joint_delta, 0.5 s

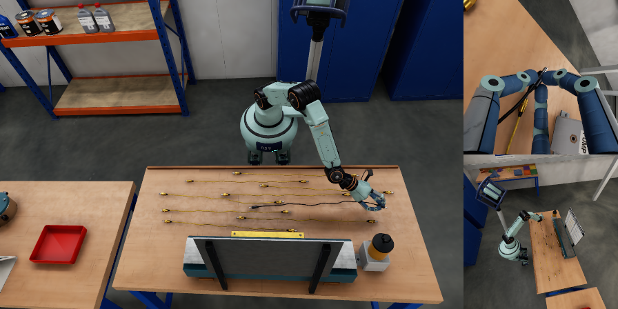R joints -30 40 98 -68 -33 97, 510 465 81, 30 80 -53, 91 -6 42, 9, tips 0 -13 146, 9 5 144, -12 8 146. Torso joints 280. Base. Camera 1204 -18 1310, -62 -11 -78, -6 99 -10

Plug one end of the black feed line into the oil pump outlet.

R474482544799564325491t500503498i500500500m503497498 B500500500
